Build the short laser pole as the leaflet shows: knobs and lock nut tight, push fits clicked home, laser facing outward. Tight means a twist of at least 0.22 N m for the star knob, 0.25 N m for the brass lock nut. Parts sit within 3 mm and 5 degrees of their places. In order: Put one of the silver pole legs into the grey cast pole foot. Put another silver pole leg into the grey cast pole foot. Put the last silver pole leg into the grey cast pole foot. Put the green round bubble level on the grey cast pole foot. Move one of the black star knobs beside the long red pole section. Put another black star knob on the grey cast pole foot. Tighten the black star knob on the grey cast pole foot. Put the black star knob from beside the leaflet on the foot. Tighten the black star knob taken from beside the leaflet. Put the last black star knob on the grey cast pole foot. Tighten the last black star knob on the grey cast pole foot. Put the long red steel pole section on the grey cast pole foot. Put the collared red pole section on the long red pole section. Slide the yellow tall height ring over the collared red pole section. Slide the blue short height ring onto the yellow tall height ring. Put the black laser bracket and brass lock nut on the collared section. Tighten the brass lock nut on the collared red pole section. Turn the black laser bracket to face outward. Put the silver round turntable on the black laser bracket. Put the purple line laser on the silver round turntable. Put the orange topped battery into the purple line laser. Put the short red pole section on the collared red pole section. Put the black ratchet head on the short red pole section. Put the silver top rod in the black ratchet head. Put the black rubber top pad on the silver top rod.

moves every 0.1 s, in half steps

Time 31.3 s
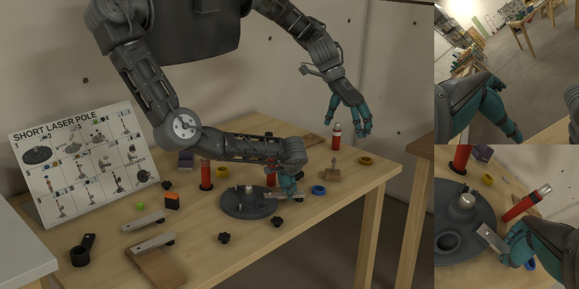C526 R551693572519598501486501599022t515528624i521565625m505565625r488561621e472613517 L585630556500600500437500578096t515512623i521394624m504394625r487393622e580589666

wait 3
Rt503525492i499486496m500492497r500500501
Rt501510498i500495499m500497499
Rt500499500i500501500m500501500r500501500
Rt500497500i500503500m500503500r500503500
Rt500496500i500505500m500505500r500506500
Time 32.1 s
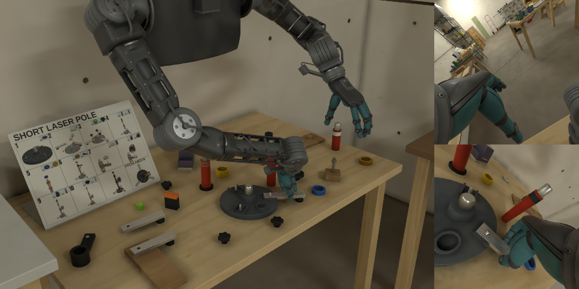C526 R551694572519598501486501599028t515525625i521568625m505567625r488563621e472613517 L585630556500600500437500578096t515512623i521394624m504394625r487393622e580589666

Rt500486499i500516500m500515500r500514500
Ri500512500m499512500r500513500
Rt500492500r500512500
hold
